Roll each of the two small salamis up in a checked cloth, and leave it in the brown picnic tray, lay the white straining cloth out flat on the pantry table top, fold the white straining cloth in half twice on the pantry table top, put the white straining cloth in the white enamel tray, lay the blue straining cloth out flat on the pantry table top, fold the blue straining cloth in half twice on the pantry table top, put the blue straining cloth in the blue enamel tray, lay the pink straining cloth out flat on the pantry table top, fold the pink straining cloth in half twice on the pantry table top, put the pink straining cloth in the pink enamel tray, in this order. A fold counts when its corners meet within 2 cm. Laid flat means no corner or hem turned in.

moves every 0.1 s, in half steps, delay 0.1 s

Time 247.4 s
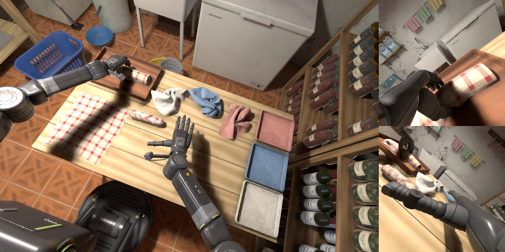C567 R506697316505597525516474595096t623505532i527643597m504653602r482645597l460622586e535632213 L434705414509597525466526410065t515493625i521412626m504414626r487411622l472412609e366646325

Li500499500l500497499
L496494499
L496476499e496480504
L497456497
L497434494
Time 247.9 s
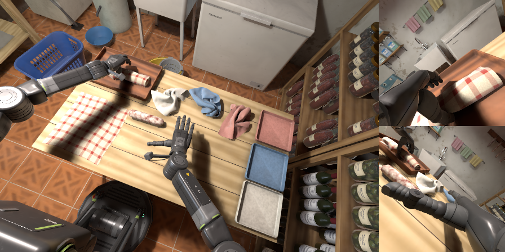C567 R506697316505597525516474595096t623505532i527643597m504653602r482645597l460622586e535632213 L434704414509597525466526410080t515501624i521406626m504406625r487405621l472404607e366645326

L494426489
L488432478497502500500
L481448461496504502500
L475462444494506503500
L470472432493508505500e428468501
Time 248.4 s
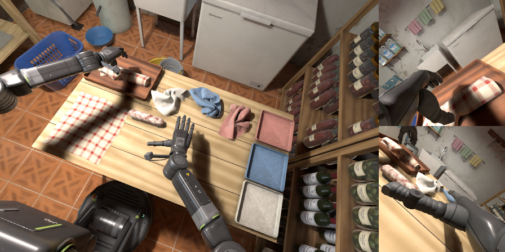C567 R506697316505597525516474595096t623505532i527643597m504653602r482645597l460622586e535632213 L432688409509597523465525410080t515501624i521406626m504406625r487405621l472404607e357635328

L469480425492508503500e432470500
L467482423492508503500e433472496
L469484425492508503500e440478494
L469482425490510505500e444482492
L469482425490510505500e449480491
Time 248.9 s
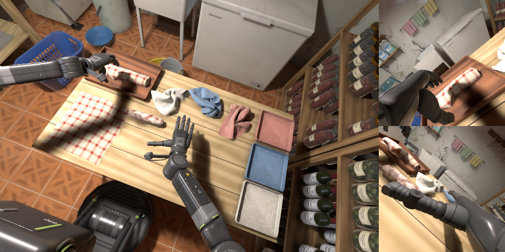C567 R506697316505597525516474595096t623505532i527643597m504653602r482645597l460622586e535632213 L425682391507598518459519411080t515501624i521406626m504406625r487405621l472404607e339628328

L467482426490508505500e449478488
L467480426492508503500
L469480428492508503500
L475486442492506503500
L481490461493504502500
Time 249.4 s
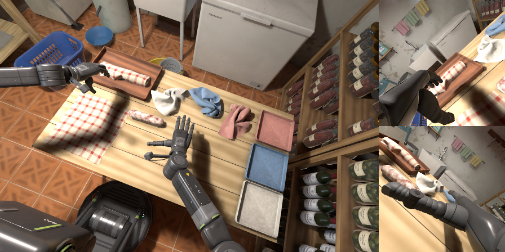C567 R506697316505597525516474595096t623505532i527643597m504653602r482645597l460622586e535632213 L417678372505599511452512413080t515501624i521406626m504406625r487405621l472404607e326623325

L491494481
L495496493499502501500
hold
hold
hold
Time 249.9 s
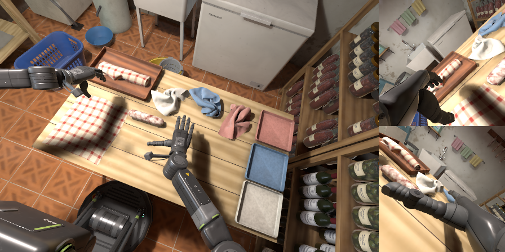C567 R506697316505597525516474595096t623505532i527643597m504653602r482645597l460622586e535632214 L415677367504600508449509414080t515501624i521406626m504406625r487405621l472404607e323623324

Rt499498505i499499502
Rt490489531i498491510m500494506r500498503
Rt470481559i496480518m500483515r502489511l502498503
Rt441481571i496472521m500468519r503479517l505492509
Rt415492560i496474517m500466516r504474517l509486514
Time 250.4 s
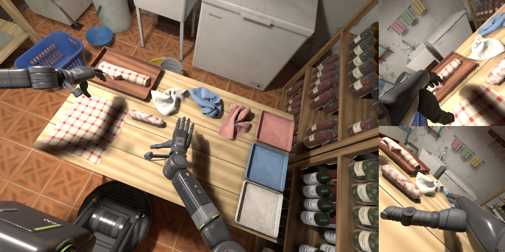C567 R506697316505597525516474595096t606489576i524630610m504642612r483638604l461621587e535632214 L415677367504600508449509414080t515501624i521406626m504406625r487405621l472404607e323623324

Rt426501534i498481510m500474509r503481511l509485513
Rm500484504r502483508
Rr501489504
Rt490502500m500496500
Rt493501500r500497501l501500500 B499504500
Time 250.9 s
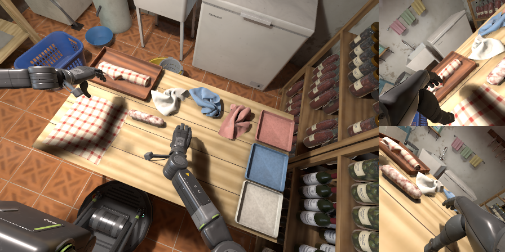C567 R506697316505597525516474595096t521487623i521606624m504607626r487609621l471604602e535632214 L415677367504600508449509414080t515501624i521406626m504406625r487405621l472404607e323623324

B495514500
B490529500
B486542500
B484551500
B482555500
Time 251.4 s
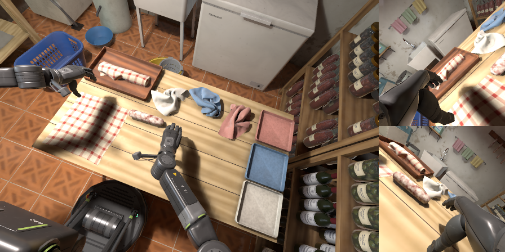C567 R492697316505597526516474595096t515487623i521606624m504607625r487607622l472604602e524632214 L401677367504600508449509414080t515501624i521406626m504406625r487405621l472404607e311623324

B482553500
B485545500
B488535500
B493519500
hold
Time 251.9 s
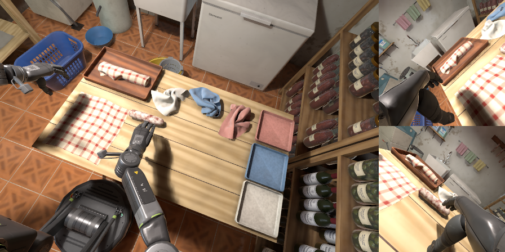C567 R465696317505597525516474595096t515487623i521606624m504607625r487607622l472604602e497632215 L374677368505600508450509414080t515501624i521406626m504406625r487405621l472404607e285623325

hold
hold
hold
hold
hold
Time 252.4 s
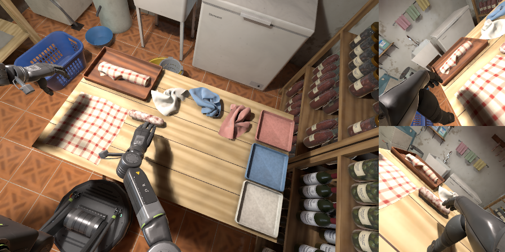C567 R467697317504597525516474595096t515487623i521606624m504607625r487607622l472604602e496632214 L376677368504600508449509414080t515501624i521406626m504406625r487405621l472404607e283623325

hold
hold
hold
R499498499
hold
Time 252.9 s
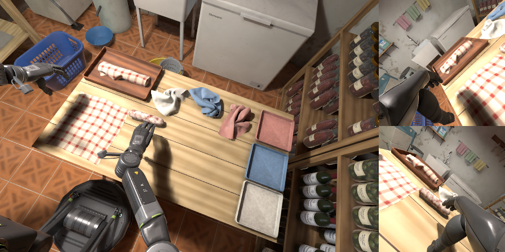C567 R466697317505597525516474595096t515487623i521606624m504607625r487607622l472604602e496632215 L375677368504600508449509414080t515501624i521406626m504406625r487405621l472404607e283623324

hold
hold
hold
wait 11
R498496514497502500500t500508501i500494501m500497500r500498500l500498501
R498494531493504502500t500513501i500488501m500492500r500492500l500494503
